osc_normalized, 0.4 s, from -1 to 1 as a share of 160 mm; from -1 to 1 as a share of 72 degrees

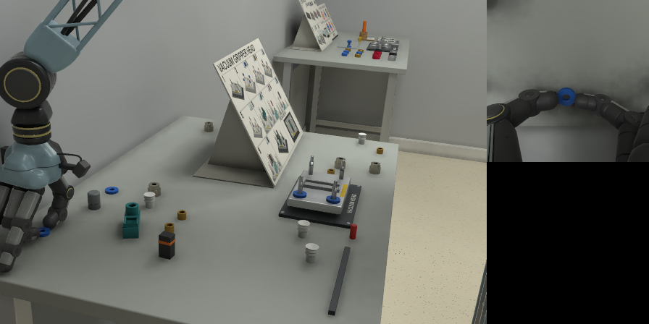R 719 482 4, 0 0 -100, -8 100 0, 21, tips 0 -25 157, 30 121 160, 0 19 159, -30 119 162. Base. Camera 49 1141 488, 37 -86 -35, -91 -41 5

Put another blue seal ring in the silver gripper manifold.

[0.000, 0.001, 0.076, 0.000, 0.000, 0.000, 0.93, 0.000, 0.008, -0.001, 0.000, -0.023, 0.017, 0.000, 0.000, 0.000, 0.000, -0.005, 0.006, 0.000, 0.000, 0.000]
